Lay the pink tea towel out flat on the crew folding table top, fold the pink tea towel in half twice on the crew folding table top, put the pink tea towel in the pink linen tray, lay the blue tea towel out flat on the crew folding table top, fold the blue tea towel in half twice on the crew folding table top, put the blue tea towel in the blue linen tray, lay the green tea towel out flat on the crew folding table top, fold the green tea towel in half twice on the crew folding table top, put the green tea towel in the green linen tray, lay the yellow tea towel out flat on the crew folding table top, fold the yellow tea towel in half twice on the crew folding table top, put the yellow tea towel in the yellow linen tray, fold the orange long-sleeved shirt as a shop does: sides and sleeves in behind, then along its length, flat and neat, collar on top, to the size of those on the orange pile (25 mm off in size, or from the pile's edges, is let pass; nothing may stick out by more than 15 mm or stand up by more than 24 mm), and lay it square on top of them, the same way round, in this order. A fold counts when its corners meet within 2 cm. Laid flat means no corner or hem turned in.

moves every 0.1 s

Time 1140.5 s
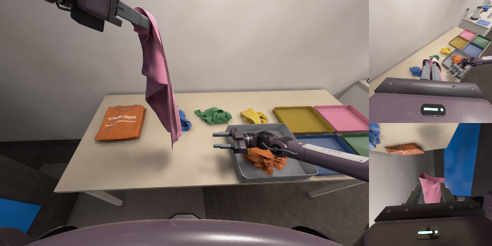C550 R533628336401512508492500400050e623568268 L480518339553552567574510434003e384524274 E500550

L502501504500485500500e511477501
L502500504500485500500e514475500
L502500504501485500500e516474500
L502500504501485500500e518473499
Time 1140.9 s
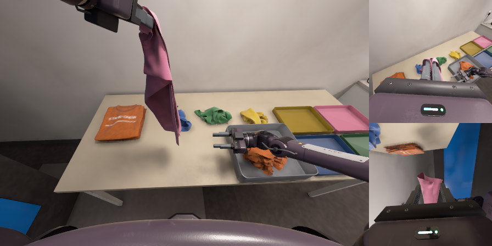C550 R533628336401512508492500400050e623568268 L481518342536552577587510452003e389514273 E500550

L502500504500485500500e520472498
L501501504500485500500e522472497
L501501504500485500500e524471497
L501501504500485500500e527471496
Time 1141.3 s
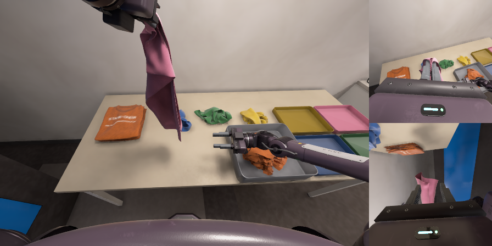C550 R533629336401512508492500400050e623568268 L482518344520552583595510471003e399502272 E500550

L502500504501485500500e529472494
L501500503500485500500e531475494
R499500499 L501500502500486500500e532477492
L501501502500488500500e530479490
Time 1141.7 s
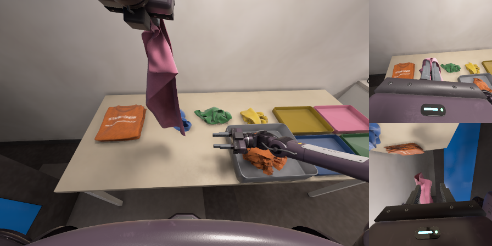C550 R533629336401512508492500400050e622568268 L483518346499552585599510495003e411490269 E500550

L500501501500491500500e523485492
L498500500501494500500e515491495
hold
hold
